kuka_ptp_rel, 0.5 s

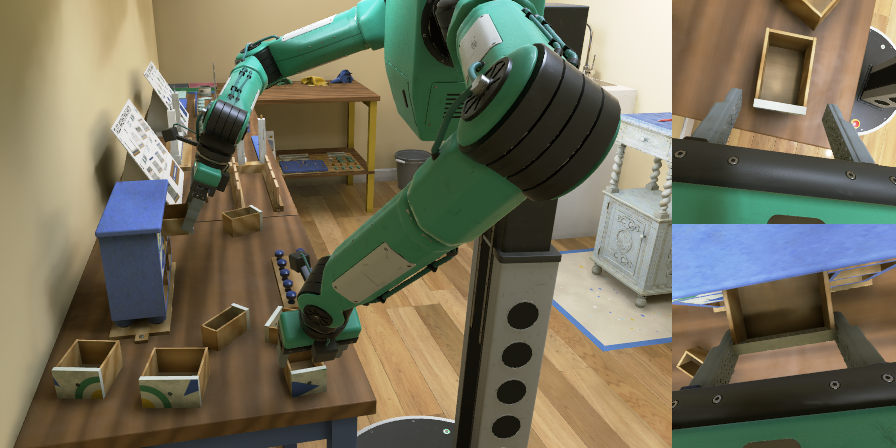R joints 68 25 -95 107 42 -78 -98, 555 -23 181, 42 6 -91, 14 -99 0, 86. L joints 66 80 -123 120 -95 18 -51, 321 319 80, 12 -54 -84, -98 -22 0, 79. Torso joints 857. Base. Camera 343 1092 625, -7 -92 -39, -100 7 1

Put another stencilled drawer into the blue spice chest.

R: PTP_REL {A1 0.28, A2 -0.57, A3 0.30, A4 -1.94, A5 0.67, A6 0.82, A7 -1.19}
R: GRIP(76.1)
